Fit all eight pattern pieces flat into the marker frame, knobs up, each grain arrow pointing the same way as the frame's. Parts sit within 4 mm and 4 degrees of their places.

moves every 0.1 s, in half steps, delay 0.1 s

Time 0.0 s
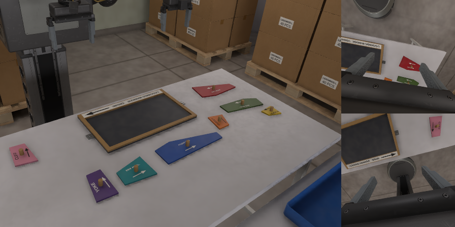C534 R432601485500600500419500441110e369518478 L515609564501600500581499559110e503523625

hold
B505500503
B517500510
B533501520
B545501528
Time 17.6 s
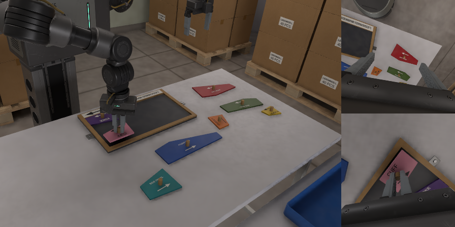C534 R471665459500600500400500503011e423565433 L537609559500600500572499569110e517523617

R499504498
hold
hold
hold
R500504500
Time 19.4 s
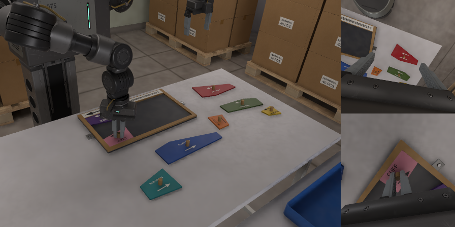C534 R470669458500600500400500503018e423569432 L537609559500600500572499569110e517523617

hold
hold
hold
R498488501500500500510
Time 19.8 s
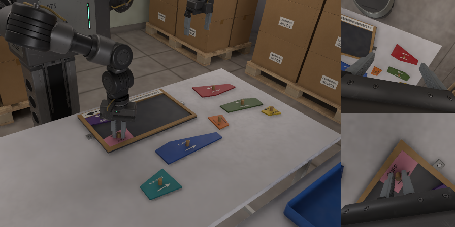C534 R470669458500600500400500503018e424569432 L537609559500600500572499569110e517523617

R500468500
R497452492500502500500
R493450483500504500500
R487458462500506500500
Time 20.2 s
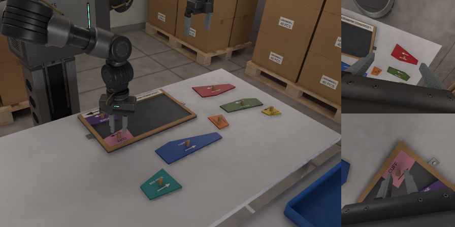C534 R470662457500600500400500504028e422565432 L537609559500600500572499569110e517523617

R479474438500510500500
R471484410500514500500
R463488388500518500500
R459484376500520500500
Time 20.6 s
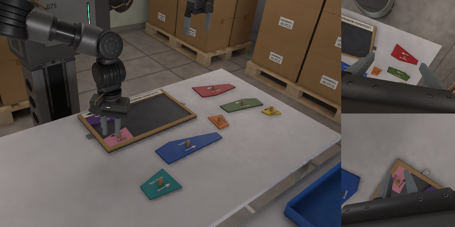C534 R465656442500600500401500512028e414561427 L537609559500600500572499569110e517523617

R458480375500520500500
R460480385500520500500
R466482403500516500500
R476486426498512501500
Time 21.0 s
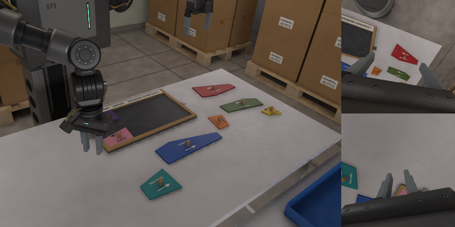C534 R456652415500600501404500527028e398559418 L537608559500600500572499569110e517523617

R483490450498508501500
R491494474
R497496490499502498500
hold
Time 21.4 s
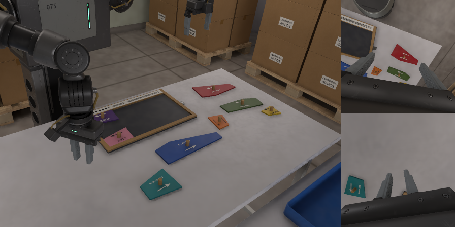C534 R453651408500600500405500531028e396559417 L537609559500600500572499569110e517523617

hold
hold
L501500502
L505498504497498500500
L512496509494498499500
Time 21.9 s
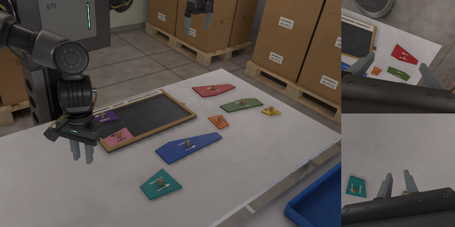C534 R453651408500600500405500531028e396559417 L537609559500600500572499569110e517523617

L518494514493496500500
L526494518490494500500e494510532
L532494524489494498500e491512539
L536496528486494498500e492520546
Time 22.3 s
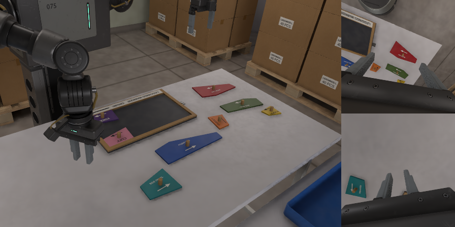C534 R454651408500600500405500531028e396559417 L542607563501600493569504572110e516526625

L539498533484492499500e493528555
L543500538482492499500e493534558
L545504541482492499500e494540559
L548510544479492498500e493550562
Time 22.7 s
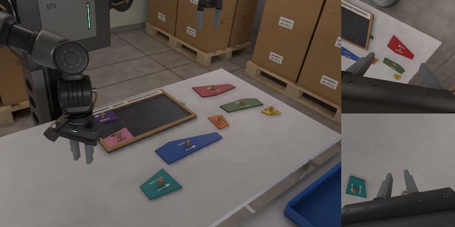C534 R453651408500600500405500531028e396559417 L550607569502598482566512574110e515531634

L549518546477492499500e496558562
L550528545477494499500e499566560
R500500500 L549538543477496499500e502574553
L547550537477498499500e505584548
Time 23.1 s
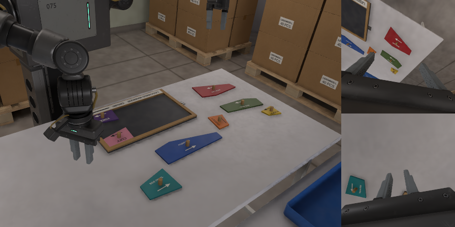C534 R453651408500600500405500531028e396559417 L561612579503594466562525574110e514543647

L543560528477500499500e512588536
L540570518478502501500e516594528
L538576504480504500500e520596517
L535582487482508499500e528596501
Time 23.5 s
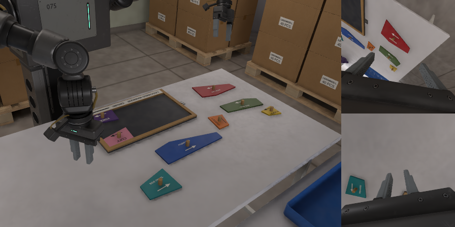C534 R453651408500600500405500531028e396559417 L570625585502587450562538568110e516562655

L532588469483512497500e535596487
L528590454485516496500e540590473
L525586439488520494500
L523580426491524492500e545574447
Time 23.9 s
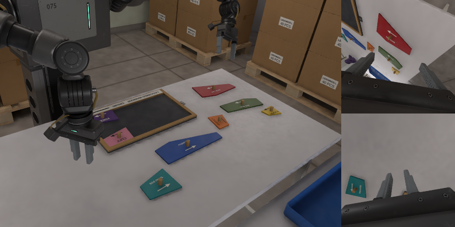C534 R454651408500600500405500531028e396559417 L576643578498580440570545556110e523582653

L522572415493526488500e551560435
L523556406497528485500e552542422
L518548403501532482500e549528415
L521534403503532478500e547512411
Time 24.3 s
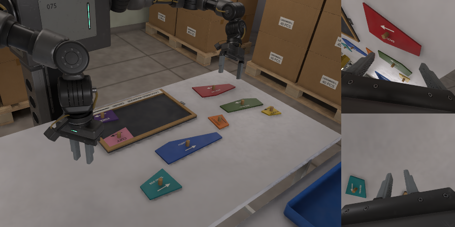C534 R454651408500600500405500531028e396559417 L581658559491578437583540539110e533595639

L525518405505534474500e541500408
L528508410509534471500e539484404
L536506427518532470500e535472400
L542504452528528470500e528460400
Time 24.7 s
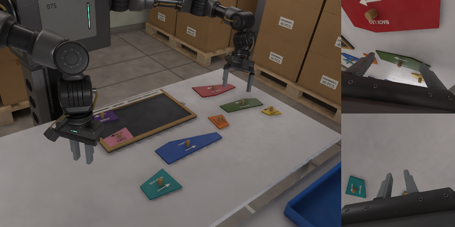C534 R453651408500600500405500531028e396559417 L586662540491582444596522517110e543595619

L525504469531532475500e520456406
Re502494503 L496504478530538483500e514456418
L479504478527540490500e507460418
L479500475524538492500e504458420
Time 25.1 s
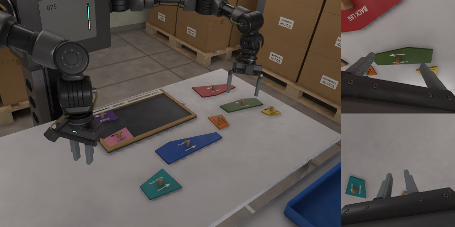C534 R454651408500600500405500531028e396559417 L589663533493593464600505494110e547587599

L486496481524534492500e498462420
L493486483523532491500e494462425
L499480488521528492500e492462432
L504476495518524491500e488462437
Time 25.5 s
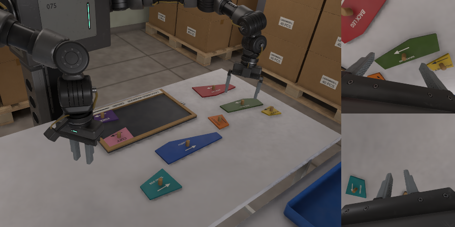C534 R453651408500600500405500531028e396558417 L587661529492598483595502468110e546576579

L506470495516520491500e488466447
L509470496516518491500e487468455
L510470497514514492500e486470458
L508474494511512495500e487476465
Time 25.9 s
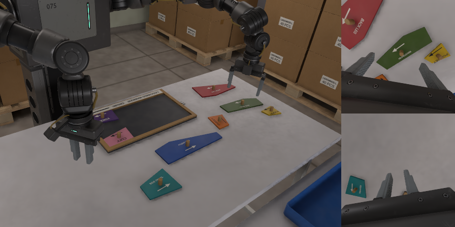C534 R453651408500600500405500531028e396558417 L589656528496600494590501456110e544571571

L505480494508508494500
L502488493506506495500
L502492493505504496500
hold
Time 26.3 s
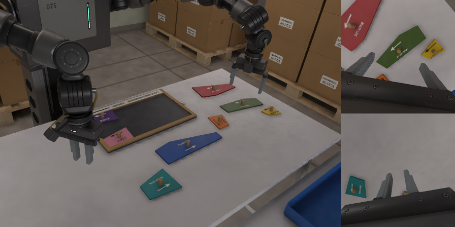C534 R453651408500600500405500531028e396558417 L590652526500600500587500451110e542567565

hold
hold
L498508501500500500460
L498518501500500500460
L500534500500500500460
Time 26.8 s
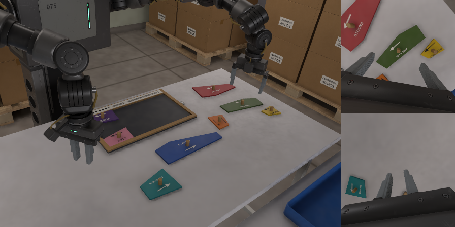C534 R453651408500600500405500531028e396558417 L590652526500600500587500451110e542567564

L500544500500500500460e507538500
L500540500500500500460
L500528500498500501460
L500512500500500500468
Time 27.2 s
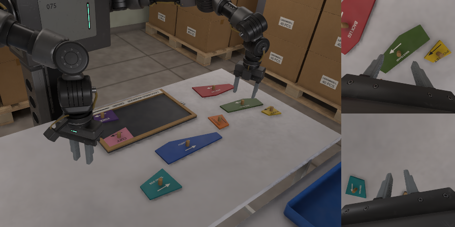C534 R454651408500600500405500531028e396558417 L590660526500600500587500451060e543573564

hold
hold
hold
hold
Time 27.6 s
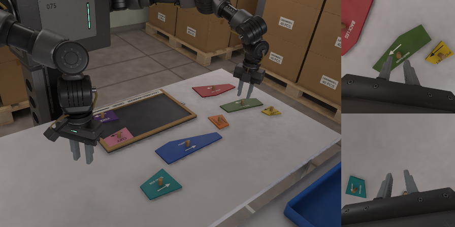C534 R453651408500600500405500531028e396558417 L590662526500600501587500451028e543575563

hold
L500514500
L502530499498500501500
L502538499
L502534499
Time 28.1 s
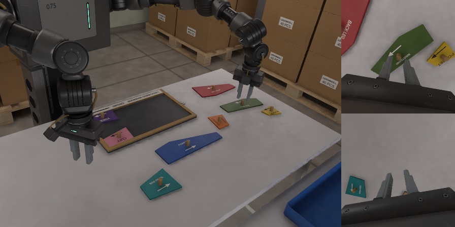C534 R453651408500600500405500531028e396558417 L590665526499600500587500451028e543577563

L502522499
L500512500e503516500
L499504498e504510502
L500502500e503506500
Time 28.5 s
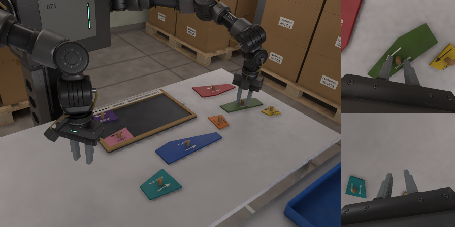C534 R453651408500600500405500531028e396558417 L590670526499600500587500451028e543581562

hold
L498500501500500500472
hold
L500500500
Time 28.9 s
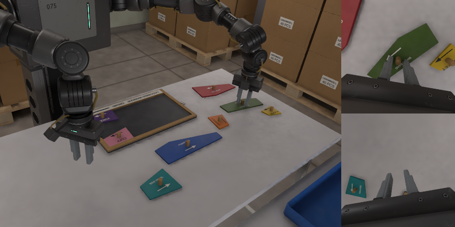C534 R454651408500600500405500531028e396558417 L590670526500600500587500451018e544582562

hold
hold
L500500500
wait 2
L500478500
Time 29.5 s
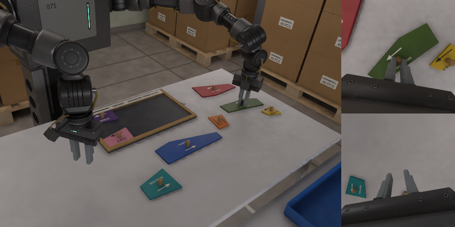C534 R453651408500600500405500531028e396558417 L590670526500600500587500451012e544582562

L497456500
L488444497
L473444490500498500500
L449458478500496500500
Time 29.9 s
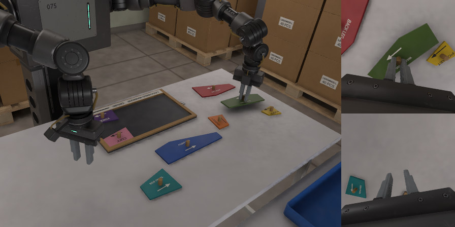C534 R454651408500600500405500531028e396558417 L589663526500600499587500451012e544577564

L422476465500494500500
L397490454500492500500e501480519
L381496446501492502500e496476501
L371500443501492502500e493482483
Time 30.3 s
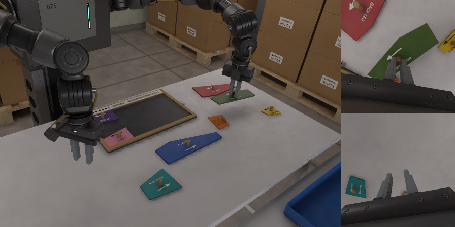C534 R454651408500600500405500531028e396558417 L574657519501600499589499455012e544571569

L367500441501490502500e488482467
L369500440500490503500e484478457
L369500443500490503500
L369500443500490503500
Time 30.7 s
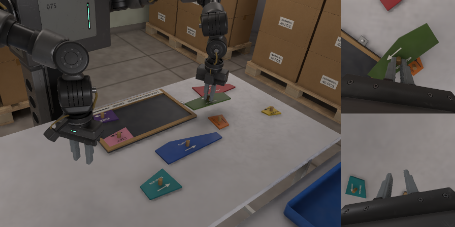C534 R453651408500600500405500531028e396558417 L547657507501600500592499461012e542566563

L371502443500490500500e472498429
L386508450501492502500e466488426
L408514459501494502500e467492435
L436520470500496503500e478506454
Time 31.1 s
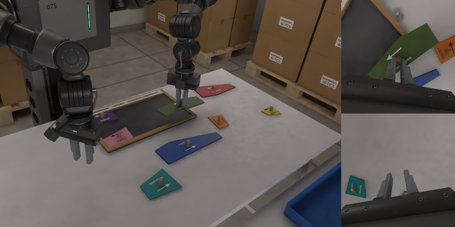C534 R453651408500600500405500531028e396558417 L521657495501600500594499467012e536565549

L461524484498496501500e489516471
L482526493e497518485
L496528498e498518491
L500522500
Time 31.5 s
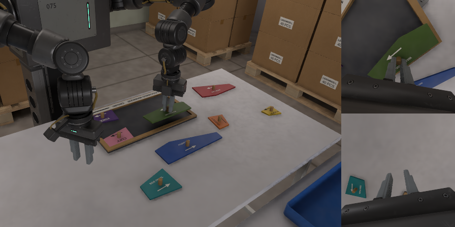C534 R453651408500600500405500531028e396558417 L512662491500600500595500470012e533567542

L500512500
L500504500
hold
hold
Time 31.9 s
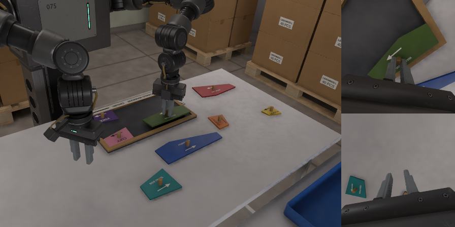C534 R453651408500600500405500531028e396558417 L512666491500600499595500470012e533570542

L503500498
L505502496
L503504498
L502506499
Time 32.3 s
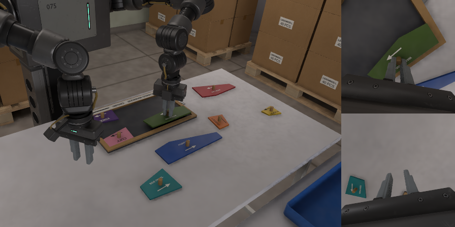C534 R453651408500600500405500531028e396558417 L512666490500600500595500470012e533570541

L500508500
L500508500
L503506500
L507506500
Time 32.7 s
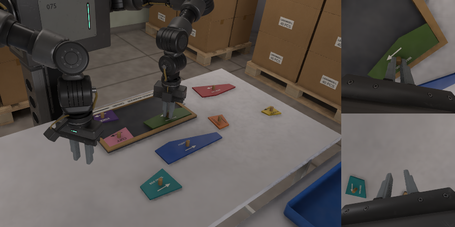C534 R453651408500600500405500531028e396558417 L513668490500600499595500470012e533571541

L506506501
L503504500
L501502502
L501502502502500499500
hold
